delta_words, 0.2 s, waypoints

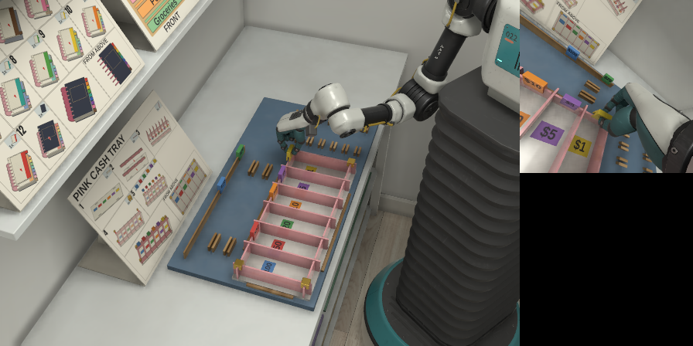R 58 1166 1281, 0 100 2, -92 -1 38, 0, tips 15 35 124, 16 56 125, 7 45 63, -10 42 56, -22 41 51. Base. Camera 1261, -2 70 71, 100 2 0

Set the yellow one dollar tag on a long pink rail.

R down 6 tipaway 0 close 1t501512496i502488496m500499500r500500500l500500500 B500500500
